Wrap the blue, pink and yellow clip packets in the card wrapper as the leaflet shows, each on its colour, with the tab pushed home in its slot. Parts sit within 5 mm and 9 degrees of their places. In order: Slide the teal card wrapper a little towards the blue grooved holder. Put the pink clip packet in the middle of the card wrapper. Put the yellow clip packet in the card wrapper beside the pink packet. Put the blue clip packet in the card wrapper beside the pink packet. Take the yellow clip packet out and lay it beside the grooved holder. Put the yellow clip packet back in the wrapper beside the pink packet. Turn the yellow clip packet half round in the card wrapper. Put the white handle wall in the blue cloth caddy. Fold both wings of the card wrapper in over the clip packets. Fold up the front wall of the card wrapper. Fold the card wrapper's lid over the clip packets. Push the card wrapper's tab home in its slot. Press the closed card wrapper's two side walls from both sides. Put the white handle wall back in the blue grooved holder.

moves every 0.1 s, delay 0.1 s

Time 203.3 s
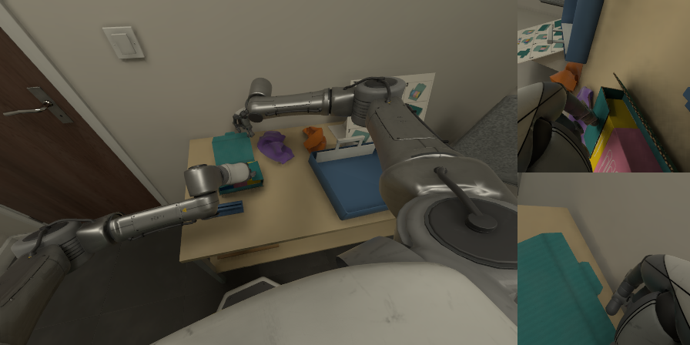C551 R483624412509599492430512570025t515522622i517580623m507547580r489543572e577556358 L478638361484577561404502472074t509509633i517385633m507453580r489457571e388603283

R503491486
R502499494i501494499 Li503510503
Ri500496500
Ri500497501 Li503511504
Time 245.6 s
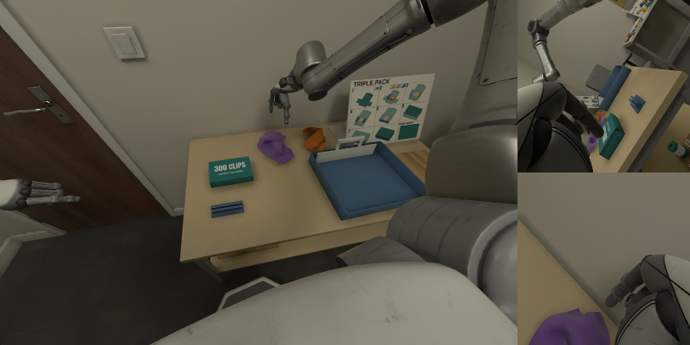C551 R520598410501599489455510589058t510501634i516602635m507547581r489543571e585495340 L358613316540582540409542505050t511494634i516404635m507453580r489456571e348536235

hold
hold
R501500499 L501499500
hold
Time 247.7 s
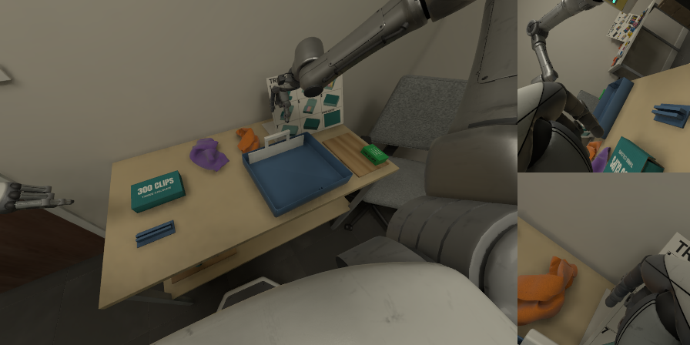C551 R519599410501599489456511589058t510501634i516602635m507547581r489543571e582494340 L356612315540583540409541505050t511494634i516404635m507453580r489456571e345537235

hold
hold
hold
hold
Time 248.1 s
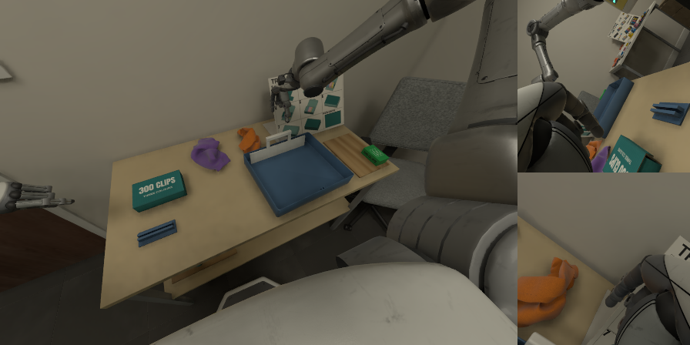C551 R520599410502599489456511589058t510501634i516602635m507547581r489543571e584494340 L357613315540582540409542506050t511494634i516404635m507453580r489456571e348536235

hold
hold
hold
hold
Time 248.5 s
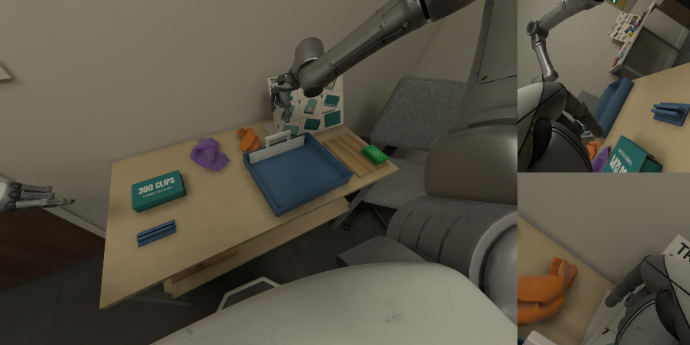C551 R520599410502599489456511589058t510501634i516602635m507547581r489543571e584494340 L357613315540582540409542506050t511494634i516404635m507453580r489456571e348536235

hold
Rt500499500i501501500m499500503r500500501
Rt499496500i504505500m499501519r500499512
Rt499492500i507508500m498521542r498508538
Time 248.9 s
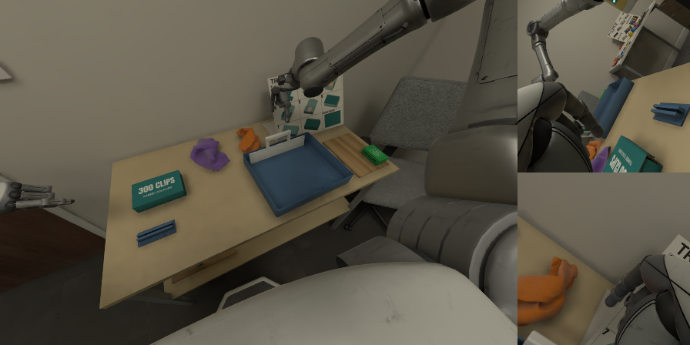C551 R520599410502599489456511589060t510499634i517604635m506546587r490542575e584494340 L357613315540582540409542506050t511494634i516404635m507453580r489456571e347536235

Rt499491499i507505501m500556548r498545556
Ri505505500m501555531r496567544
Rm502536509r499551518
Rm501518500r503523501
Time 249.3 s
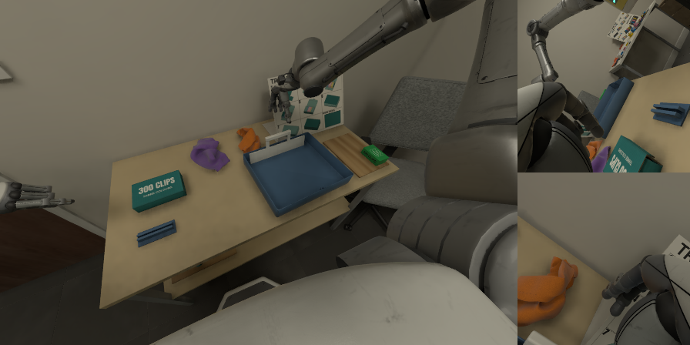C551 R520599410502599489456511589102t509490633i525612635m507605635r486604633e584494340 L357613315540582540409542506050t511494634i516404635m507453580r489456571e347536235

Rr503511498
R501500499t501503500i500497500m500497500r502501499
R500504499t501507501i500493501m500489500r500495499
R500508498499500499500t501509500i500491500m500488500r500489500e499509507
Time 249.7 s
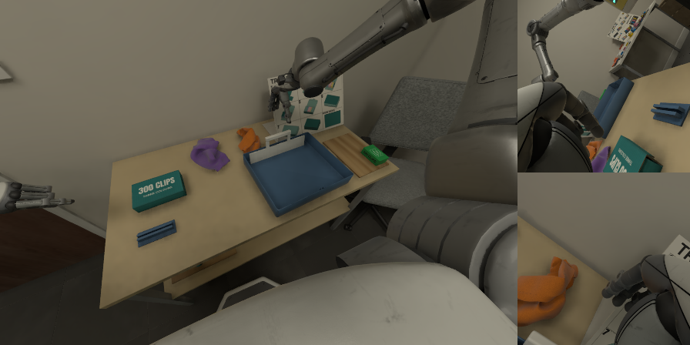C551 R520599410502599489456511589096t509494633i525608635m507604635r489606631e584495340 L357613315540582540409542506050t511494634i516404635m507453580r489456571e347536235

R500514497499500498500t502510500i500490500m500490500r500489500e501515509
R500518497499500498500t502510500i500490500m500490500r500490500e502519511
R500521497499500498500t502510500i500490500m500495500r500495500e502522511
R500520498499500498500t501506500i500495500m500495500r500495500e501522511
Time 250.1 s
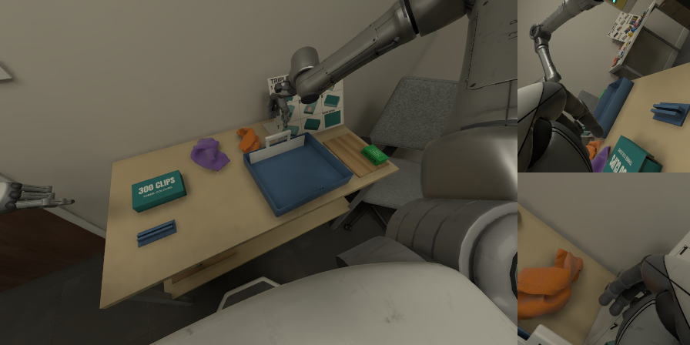C551 R519607409506599487457514589071t511507634i525595635m507592635r489594631e585502344 L357613315540582540409542506050t511494634i516404635m507453580r489456571e347536235

R500516498499500498500t501505500i500495500m500496500r500495500e501518509
R500510498t500502500i500499500m500499500e500513507
R501506498t500510500i500494500m500498500e499508504
Rt500502500i500498500m500499500e498504503
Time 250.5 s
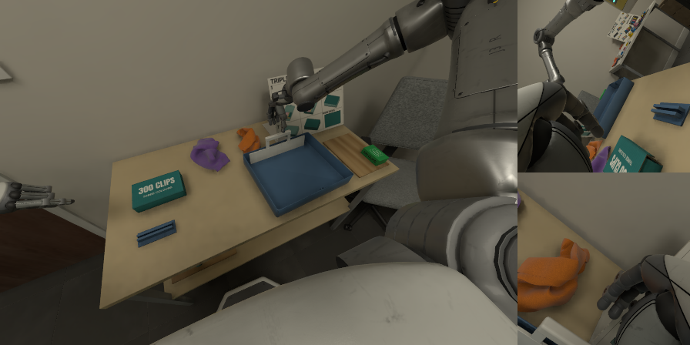C551 R519612409508599486457516589058t513515634i525588635m507589635r489589631e586507346 L357613315540582540409542505050t511494634i516404635m507453580r489456571e347536235

Rt500505500i500497500m500497500
Rt500498500i500501500m500499500
hold
Rm500501500
hold
